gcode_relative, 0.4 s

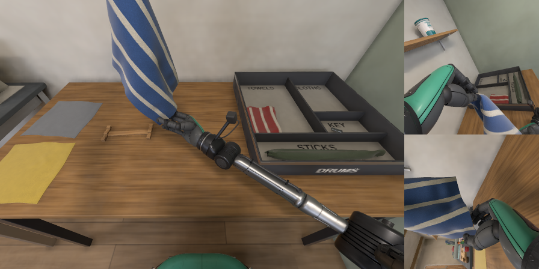R 484 118 209, 2 94 33, 94 9 -33, 30, tips 15 24 124, 21 69 125, 4 69 125, -13 70 121, -28 72 109. L 555 146 596, -4 -51 -86, -41 79 -45, 0, tips 11 -39 125, 20 -50 126, 2 -49 126, -12 -47 122, -28 -49 109. Base. Head 0 43. Camera 120 0 534, 67 0 -74, 0 -100 0

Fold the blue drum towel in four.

T1 G91 G1 X0.0 Y0.0 Z0.0 A0.0 B0.0 C0.0 S17.9
T1 M100 (thumb) -0.1 4.9 0.0
T1 M100 (index) 0.0 -6.3 0.1
T1 M100 (middle) 0.0 -6.3 0.1
T1 M100 (ring) 0.0 -5.9 0.0
T1 M100 (little) 0.4 -7.4 0.0
